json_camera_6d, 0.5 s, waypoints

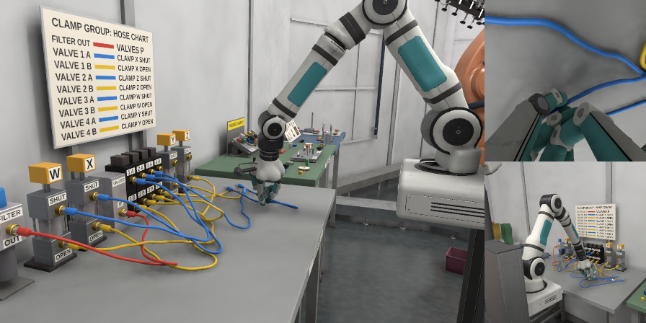R 70 119 1147, -5 89 45, 48 -38 79, 16, tips 0 -10 149, -20 6 93, 17 23 147, -6 8 148, 12 4 124. Base. Camera 393, 1 -98 -22
{"arm": {"position": [0.070, 0.119, 1.147], "rotation": [-0.878, -0.257, 0.404, 0.476, -0.378, 0.794], "gripper": 0.016, "thumb": [0.000, -0.010, 0.149], "index": [-0.020, 0.006, 0.093], "middle": [0.017, 0.023, 0.147], "ring": [-0.006, 0.008, 0.148], "little": [0.012, 0.004, 0.124]}, "base": [0.000, 0.000, 0.000]}

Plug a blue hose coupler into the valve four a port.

{"arm": {"position": [0.073, 0.125, 1.150], "rotation": [-0.866, -0.286, 0.409, 0.491, -0.339, 0.802], "gripper": 0.001, "thumb": [0.000, -0.005, 0.146], "index": [-0.020, 0.006, 0.093], "middle": [0.017, 0.023, 0.147], "ring": [-0.004, 0.004, 0.146], "little": [0.013, 0.005, 0.122]}, "base": [0.000, 0.000, 0.000]}
